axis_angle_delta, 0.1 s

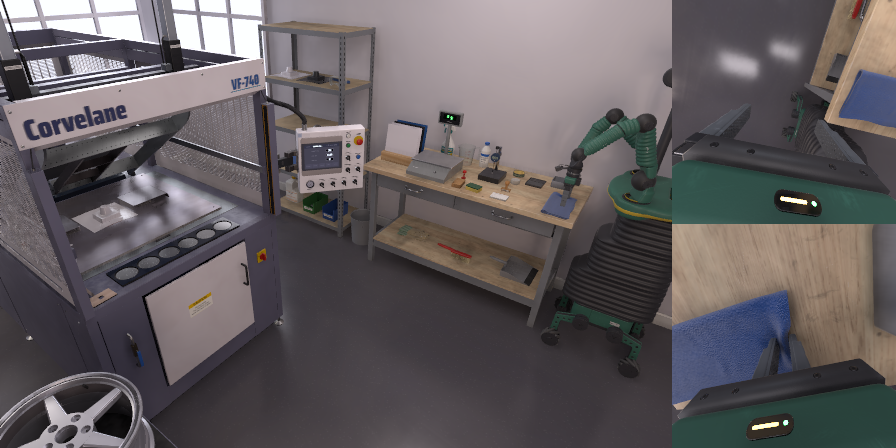R 426 -152 16, 1 11 -99, -6 -99 -11, 19. L 372 356 214, 0 0 -100, -1 -100 0, 110. Base. Camera 164 2800 1276, 50 -70 -50, -81 -58 0

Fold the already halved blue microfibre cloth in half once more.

right position: 0.0 0.3 -0.2; rotation: -0.87 -0.47 0.13 0.5; gripper: 1.0
left position: 0.1 0.0 0.0
base: 0.0 0.0 0.0
